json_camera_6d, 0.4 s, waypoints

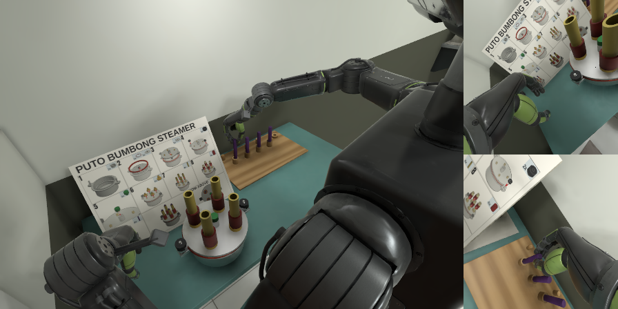R 11 -57 918, 6 78 62, -91 -22 36, 8, tips 15 33 124, 24 56 125, 6 56 125, -10 41 59, -21 40 54. L -217 239 521, 5 78 62, 35 57 -75, 41, tips 15 -19 124, 23 -75 125, 6 -75 125, -10 -40 66, -22 -39 60. Base. Camera 1470, -6 -78 -62
{"right": {"position": [0.011, -0.057, 0.918], "rotation": [-0.416, 0.581, -0.699, -0.908, -0.217, 0.359], "gripper": 0.008, "thumb": [0.015, 0.033, 0.124], "index": [0.024, 0.056, 0.125], "middle": [0.006, 0.056, 0.125], "ring": [-0.010, 0.041, 0.059], "little": [-0.021, 0.040, 0.054]}, "left": {"position": [-0.217, 0.239, 0.521], "rotation": [0.935, -0.257, 0.243, 0.350, 0.566, -0.747], "gripper": 0.041, "thumb": [0.015, -0.019, 0.124], "index": [0.023, -0.075, 0.125], "middle": [0.006, -0.075, 0.125], "ring": [-0.010, -0.040, 0.066], "little": [-0.022, -0.039, 0.060]}, "base": [0.000, 0.000, 0.000]}

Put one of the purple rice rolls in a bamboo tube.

{"right": {"position": [0.010, -0.077, 0.898], "rotation": [-0.415, 0.582, -0.699, -0.908, -0.216, 0.359], "gripper": 0.000, "thumb": [0.016, 0.038, 0.123], "index": [0.023, 0.053, 0.124], "middle": [0.006, 0.054, 0.124], "ring": [-0.010, 0.041, 0.059], "little": [-0.021, 0.040, 0.054]}, "left": {"position": [-0.217, 0.239, 0.521], "rotation": [0.935, -0.257, 0.244, 0.350, 0.566, -0.747], "gripper": 0.041, "thumb": [0.015, -0.019, 0.124], "index": [0.023, -0.074, 0.125], "middle": [0.006, -0.075, 0.125], "ring": [-0.010, -0.040, 0.066], "little": [-0.021, -0.039, 0.060]}, "base": [0.000, 0.000, 0.000]}
